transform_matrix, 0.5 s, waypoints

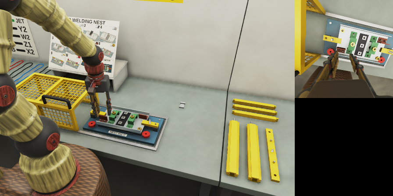R 362 -49 933, 1 -1 -100, 20 -98 1, 41. Camera -364 -461 1603, 77 22 -60, 25 -97 -2
matrix: 0.980 0.198 0.006 0.362 0.198 -0.980 -0.010 -0.049 0.004 0.011 -1.000 0.933; gripper: 0.041

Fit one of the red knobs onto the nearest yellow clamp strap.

matrix: 0.633 0.774 0.007 0.356 0.774 -0.633 0.001 -0.007 0.005 0.005 -1.000 0.927
